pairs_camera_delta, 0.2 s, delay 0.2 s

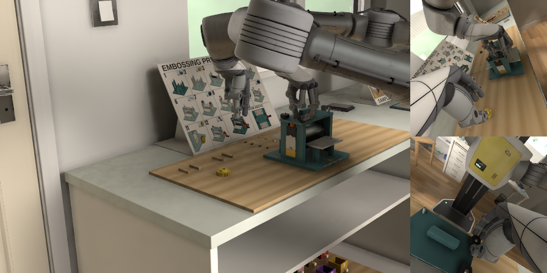R 258 -59 1430, 3 96 29, 67 20 -72, 17, tips 16 34 134, 25 68 135, 7 66 135, -11 43 69. L 84 -59 1306, 3 96 29, -27 29 -92, 29, tips 15 -28 134, 25 -73 136, 7 -73 135, -11 -44 72. Base. Camera 1281, -3 -96 -29

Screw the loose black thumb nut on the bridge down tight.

R: position x=+1 y=-1 z=+1 rotation rx=+1.5 ry=+42.7 rz=+12.8 grip=-17 thumb thumb_x=+1 thumb_y=+20 thumb_z=-6 index index_x=-1 index_y=-9 index_z=-3 middle middle_x=-1 middle_y=-8 middle_z=-3 ring ring_x=+0 ring_y=+0 ring_z=-4 | L: position x=+1 y=-1 z=+0 rotation rx=+0.0 ry=+0.0 rz=+0.1 grip=-1 thumb thumb_x=+0 thumb_y=+0 thumb_z=+0 middle middle_x=+0 middle_y=+0 middle_z=+0 ring ring_x=+0 ring_y=+0 ring_z=+0 | base forward=+0 left=+0 turn_left=+0.0
